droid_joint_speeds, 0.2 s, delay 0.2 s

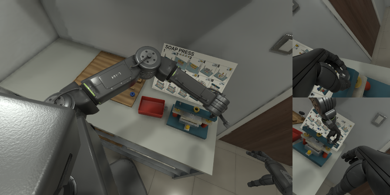R joints 62 54 -48 98 95 -68 -4, 542 -189 250, -10 26 -96, 72 68 12, 81, tips 13 -10 103, 18 89 104, 3 90 105, -11 90 102, -24 88 86. L joints 96 16 -109 77 61 -62 79, 643 33 163, 1 0 -100, -100 -8 -1, 22, tips 13 -21 105, 21 -55 106, 5 -56 106, -8 -36 47, -18 -35 43. Torso joints 790. Base. Camera 187 -57 753, 29 47 -83, 88 -47 4

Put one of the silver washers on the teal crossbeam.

[0.00, 0.00, 0.00, 0.00, 0.00, 0.00, 0.00, 0.00, 0.000, 0.000, 0.000, 0.000, 0.000, 0.000, 0.000, 0.000, 0.000, 0.000, 0.000, 0.000, 0.000, 0.000, 0.000, 0.00, 0.01, 0.00, 0.02, 0.00, 0.00, 0.00, 0.62, 0.000, 0.020, 0.000, 0.001, -0.025, 0.001, 0.000, -0.026, 0.001, 0.000, 0.000, 0.000, 0.000, 0.000, 0.000, 0.000, 0.000, 0.000, 0.00]
